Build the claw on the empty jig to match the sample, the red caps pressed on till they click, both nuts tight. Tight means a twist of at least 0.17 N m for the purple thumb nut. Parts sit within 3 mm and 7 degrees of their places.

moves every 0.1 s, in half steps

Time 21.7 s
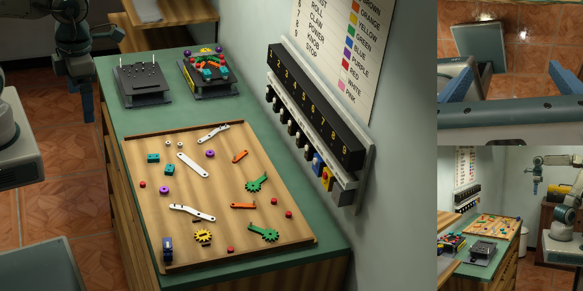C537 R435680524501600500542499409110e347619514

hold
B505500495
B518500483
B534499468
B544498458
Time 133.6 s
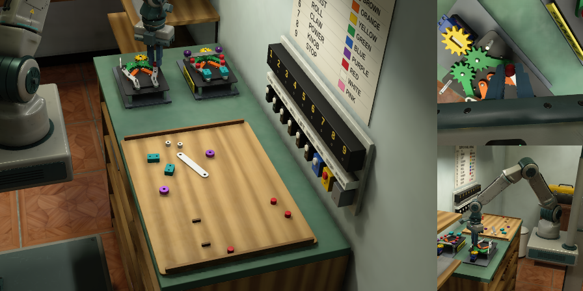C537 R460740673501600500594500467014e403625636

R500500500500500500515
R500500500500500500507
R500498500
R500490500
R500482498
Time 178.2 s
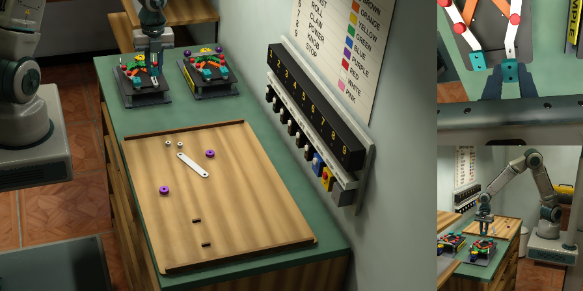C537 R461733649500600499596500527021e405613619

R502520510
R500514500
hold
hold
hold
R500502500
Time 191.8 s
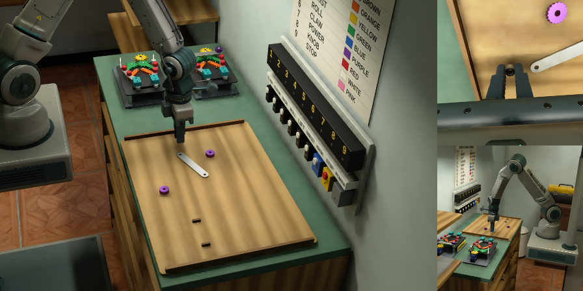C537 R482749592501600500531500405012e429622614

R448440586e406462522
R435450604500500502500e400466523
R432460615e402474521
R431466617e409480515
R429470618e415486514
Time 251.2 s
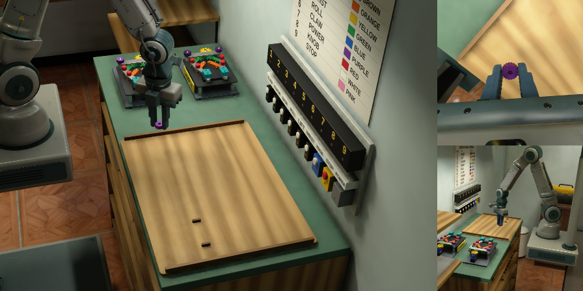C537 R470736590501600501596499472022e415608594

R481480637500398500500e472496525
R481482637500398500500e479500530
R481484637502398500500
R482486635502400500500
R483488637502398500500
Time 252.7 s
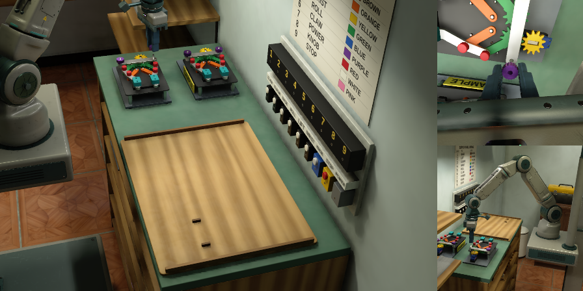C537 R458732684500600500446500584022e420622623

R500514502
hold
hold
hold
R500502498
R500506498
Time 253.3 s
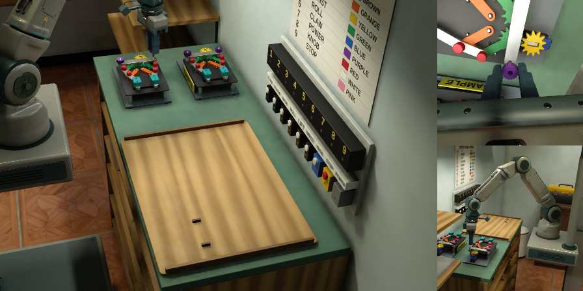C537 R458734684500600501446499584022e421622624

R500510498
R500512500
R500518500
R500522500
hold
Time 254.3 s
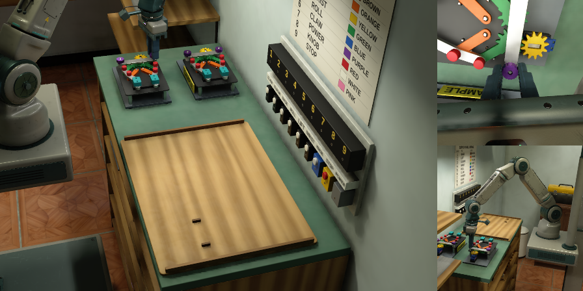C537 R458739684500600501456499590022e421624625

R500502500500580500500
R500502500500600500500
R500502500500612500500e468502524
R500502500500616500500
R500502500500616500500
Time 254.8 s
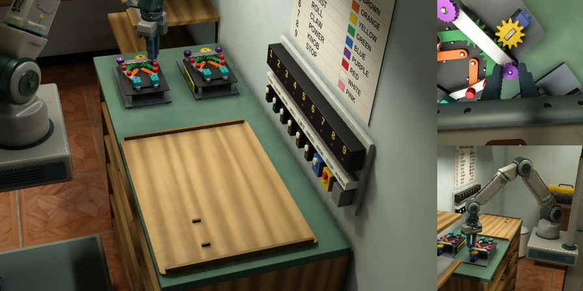C537 R457739684501600501545499589022e414624631

R500502500500614502500
R500502500500614500500e466508526
R500502500500616500500
R500502500500616500500
R500502500500616500500
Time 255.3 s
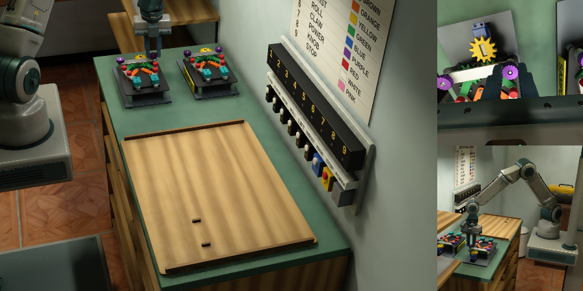C537 R458739684501600501600499508022e406626636

R500502500500614500500e466514528
R500502500500614500500
R500502500500616500500
R500502500500616502500e468520526
R500502500500614502500
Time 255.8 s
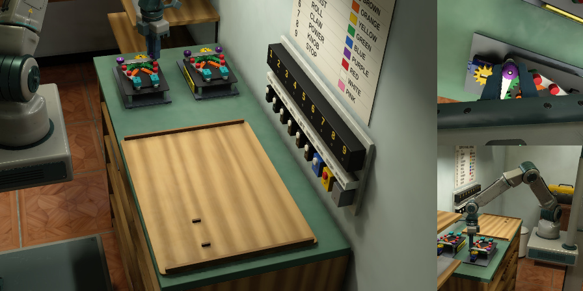C537 R458739684500600500558500419022e398629643

R500502500500614500500
R500502500500616500500
R500502500500616500500e468526528
R500502500500614500500
R500502500500614500500
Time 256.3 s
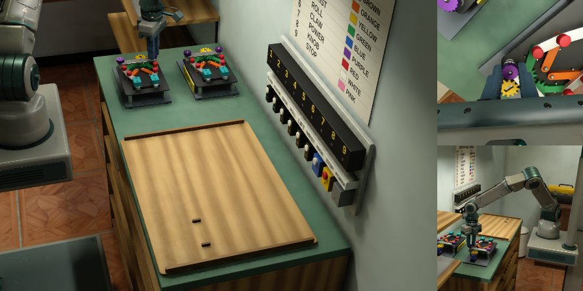C537 R458739684500600500460500408022e390635649

R500502500500616500500e470530525
R500502500500616500500
R500502500500614500500
R500502500500610500500e473532523
R500502500500592500500
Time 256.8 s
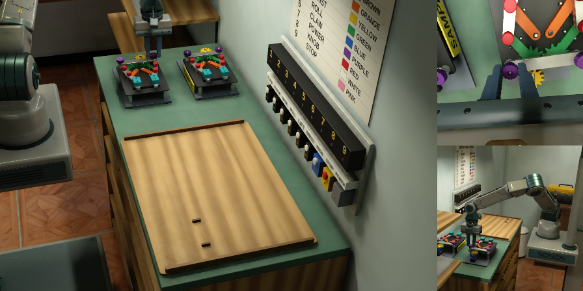C537 R457739684500600500401500484022e383642655

R500502500500570500500
R500502500500538500500
R500502500500514500500
hold
hold
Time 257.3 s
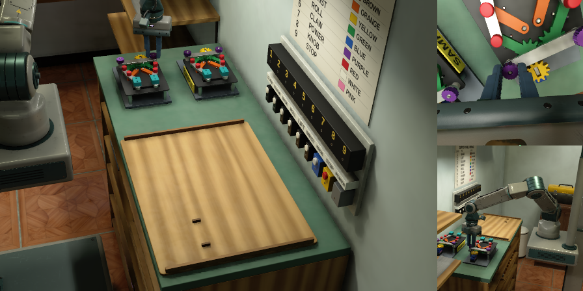C537 R457739684500600500400500508022e381645657

R500502500500500500515
R500502500500500500509
hold
hold
hold
hold
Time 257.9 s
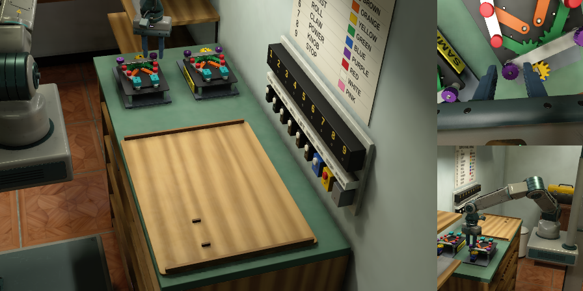C537 R457739684500600500400500508031e381645657

hold
hold
R500500500500496500500
R500498500500474500500
R500498500500448500500e509488492
R500498500500418500500
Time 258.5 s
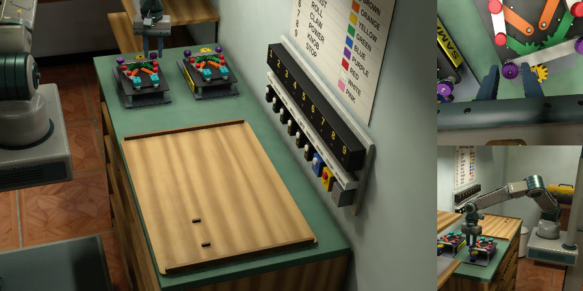C537 R457739684500600500401500490031e382643656

R502500500500394500500
R502498500500382500500e527470477
R500498500500380500500
R498500500500380500500
R500500498500380500500e530472477
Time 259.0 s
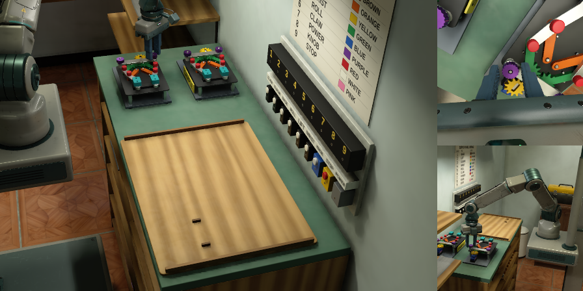C537 R457739684500600500457500410031e389636650

R500500498500380500500
R500498500500378500500
R502498500500380500500e532480476
R502500500500380500500
R498500500500380500500
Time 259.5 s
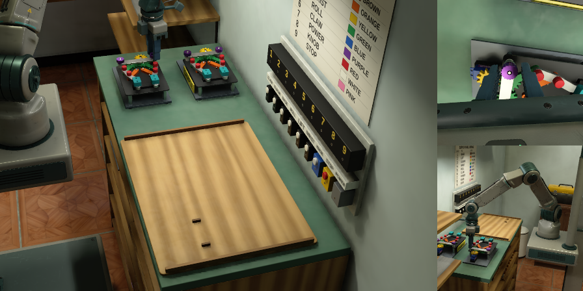C537 R458739684500600500560500420031e397630643

R500500498500380500500e532484476
R500498498500380500500
R500500500500380500500
R500500500500380500500
R500500500500380500500e529492479
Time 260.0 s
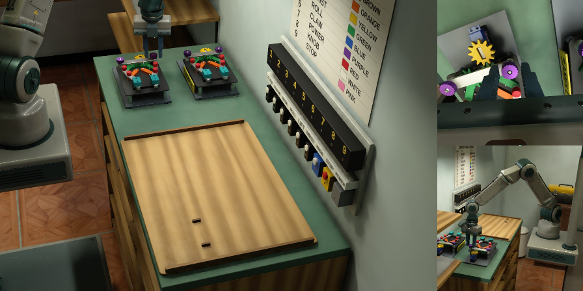C537 R458739684500600500599500517031e406626636

R500500500500380500500
R500498500500380500500
R502498500500380500500
R500500500500380500500e529496481
R500500500500380500500
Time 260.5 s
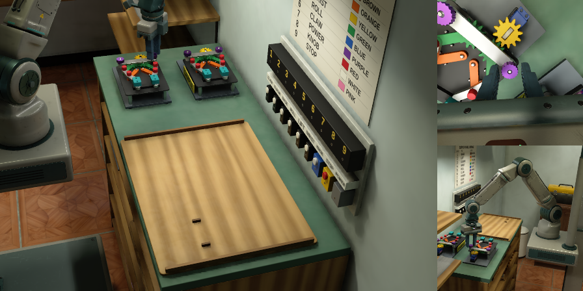C537 R458739684500600500531500595031e414625631

R500500498500384500500
R500500498500404500500
R500500500500428500500
R500500500500460502500
R500500500
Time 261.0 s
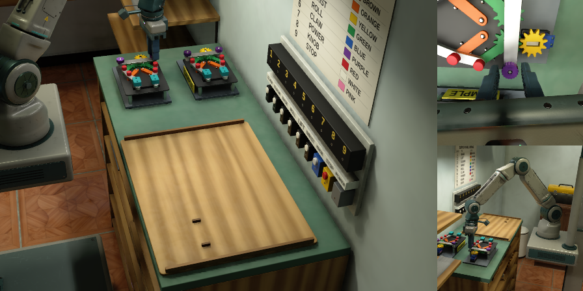C537 R458739684500600500457500590031e421624626

hold
hold
hold
R502500498500500500469
hold
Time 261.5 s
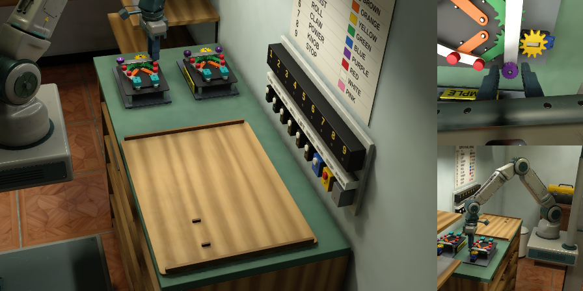C537 R458739684500600500456500590029e421624626

R500500500
hold
R500500500500504500500e490498504
R500500500500526500500
R500500500500552500500
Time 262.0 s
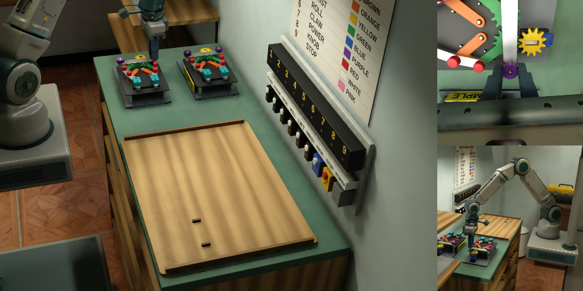C537 R458739684500600500468500595022e420624627

R500500500500582500500
R500500500500606500500
R500500500500618500500e463502523
R500500500500620500500
R500500500500620500500
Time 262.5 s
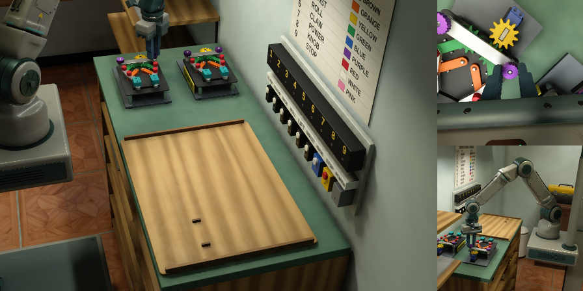C537 R458739684500600501561499580022e413625632

R500500500500620500500
R500500500498620500500
R500500500498620500500e464510528
R500500500500620500500
R500500500500620500500
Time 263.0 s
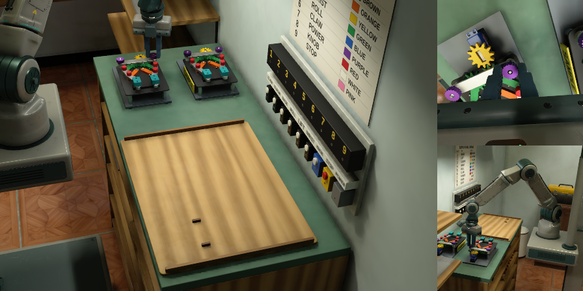C537 R457739684500600501599500483022e404627638

R500500500500620500500e466516526
R500500500500620500500
R500500500500620500500
R502500500500620500500e466522528
R502500500500620500500
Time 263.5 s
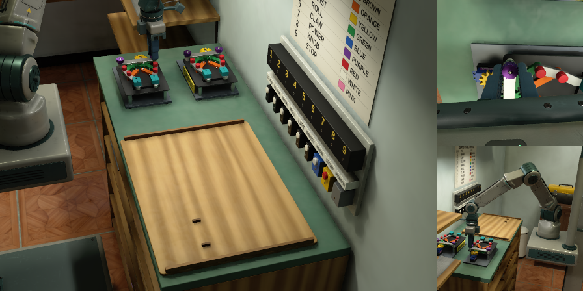C537 R457739684500600500531500405022e395631645

R502502500500620500500
R502502500500620500500e468526526
R500502500500620500500
R500502500500620500500
R500502500500620500500e470532525
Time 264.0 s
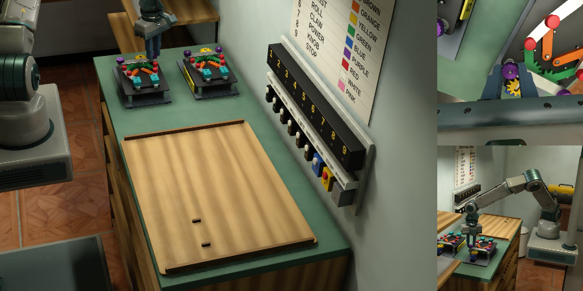C537 R457739684500600500430500428022e387637651

R500502500500622500500
R500502498500618500500e472536525
R502502498500596500500
R502502498500570500500
R502502500500540500500
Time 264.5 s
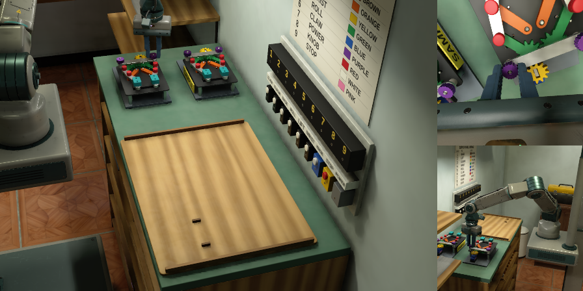C537 R457739684500600500400500505022e381645657

hold
hold
hold
R500502500500500500515
R500502500500500500509
hold
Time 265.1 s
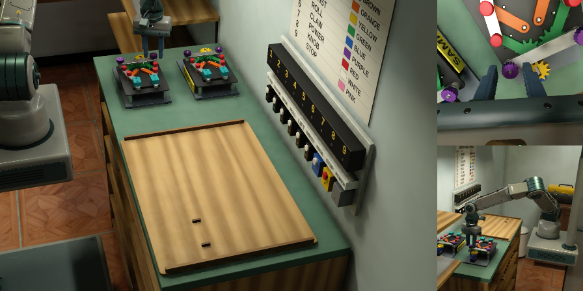C537 R457740684500600500400500508031e381645657

hold
R500498498500486500500
R500498498500462500500
R502498498500432500500e512484490
R502500500500404500500
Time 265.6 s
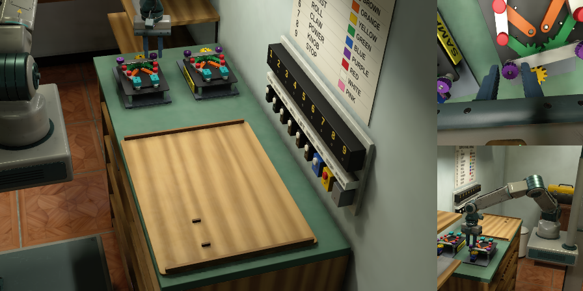C537 R457739684500600500402500482031e382643656

R500500500500386500500
R500498500500380500500
R500498500500380500500e527472477
R500500500500380500500
R500500500500380500500
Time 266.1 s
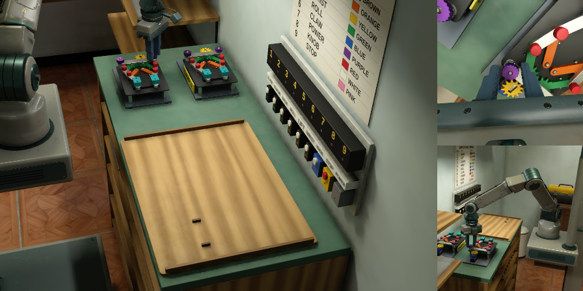C537 R457739684500600500467500405031e390636649

R500498498500380500500e530474477
R500498500500380500500
R500500500500380500500
R502500500500380500500
R500500498500380500500e530484477
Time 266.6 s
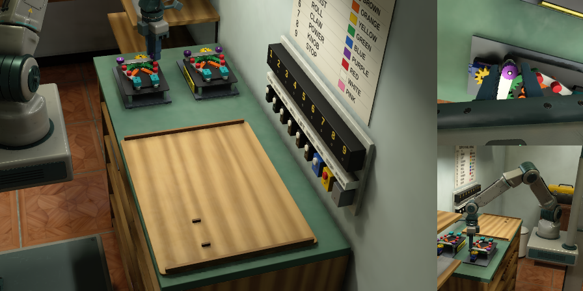C537 R458739684500600500569500427031e399629643

R498500500500380500500
R498500500500380500500
R502498500500380500500e530488477
R502498500500380500500
R498500500500380500500
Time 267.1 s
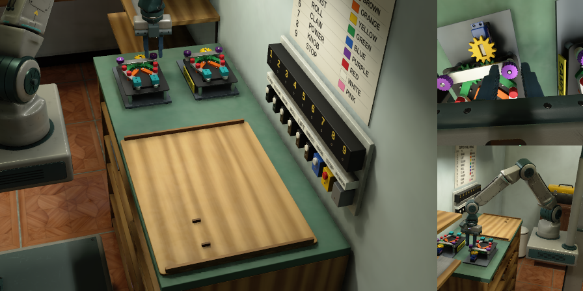C537 R458739684500600500596500527031e407626636

R500500498500380500500
R500500498500380500500e529494479
R500500500500380500500
R500500500500380500500
R502498500500380500500
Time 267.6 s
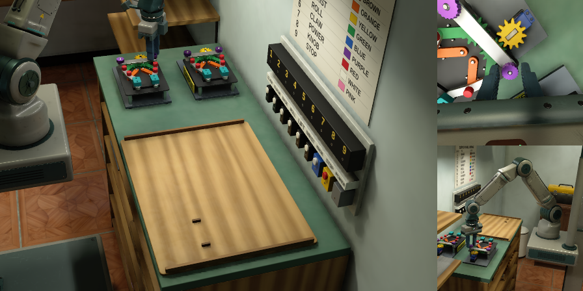C537 R458739684500600500520500598031e415625630

R500500500500392500500e527498481
R500500500500414500500
R500500500500446502500
R500500498500476502500
hold
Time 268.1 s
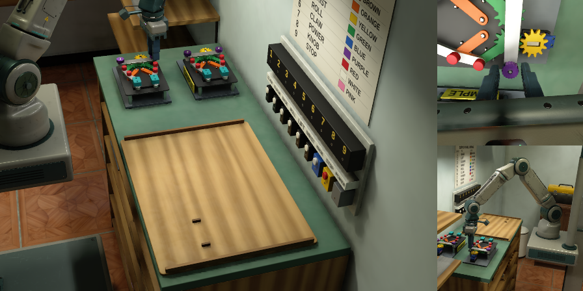C537 R458739684500600500456500590031e421624627

hold
hold
R500500500500500500469
hold
hold
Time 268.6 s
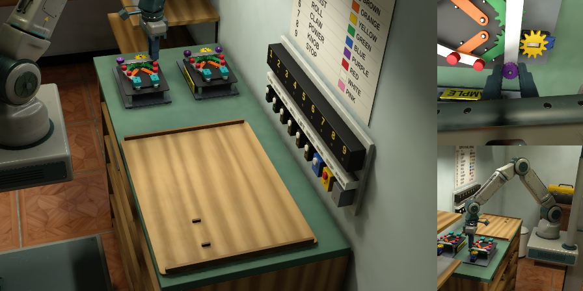C537 R458739684500600500456500590022e421624627

hold
R500500500500514500500
R500500500500538500500
R500500500500568500500e476500514
R500500500500596500500
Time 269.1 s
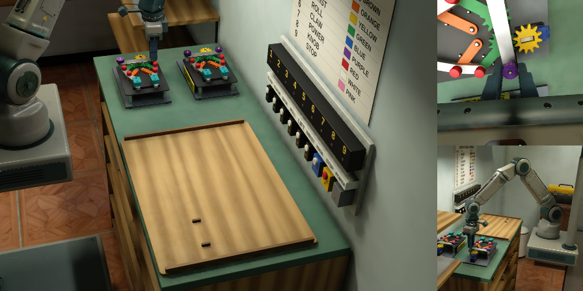C537 R458739684500600500490499599022e418624628

R500500500500614500500
R500500500500618500500
R500500500500620500500e464504524
R500500500500620500500
R500500500500620500500
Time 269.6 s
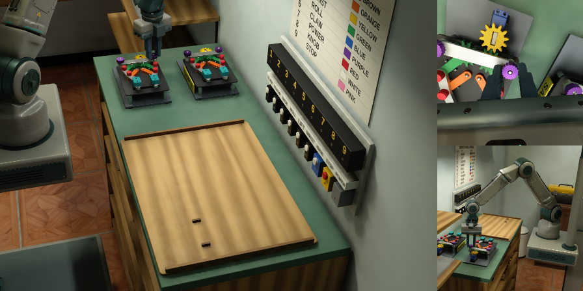C537 R458739684500600501583499556022e410625634

R500500500498620500500
R500500500498620500500e464512526
R500500500500620500500
R500500500500620500500
R500500500500620500500e466516528
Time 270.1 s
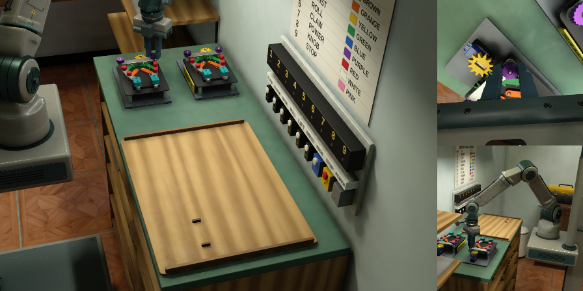C537 R458739684500600501588500453022e402628640

R500500500500620500500
R500500500500620500500
R500500500500620500500e466522526
R500500500500620500500
R500500500500620500500
